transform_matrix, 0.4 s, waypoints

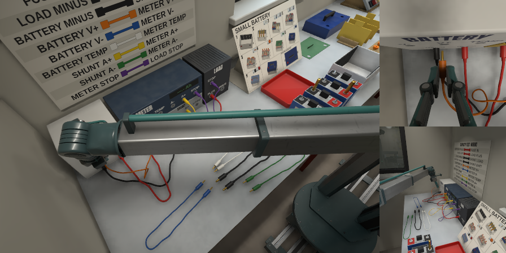R 852 -684 125, 0 -37 -93, -100 0 0, 11. Base. Camera 789 -234 700, -33 -51 -80, -79 61 -6
matrix: 0.002 -1.000 0.004 0.852 -0.928 -0.004 -0.373 -0.684 0.373 -0.003 -0.928 0.125; gripper: 0.011
base: 0.000 0.000 0.000

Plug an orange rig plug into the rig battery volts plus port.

matrix: 0.002 -1.000 0.004 0.848 -0.928 -0.004 -0.373 -0.694 0.373 -0.003 -0.928 0.124; gripper: 0.000
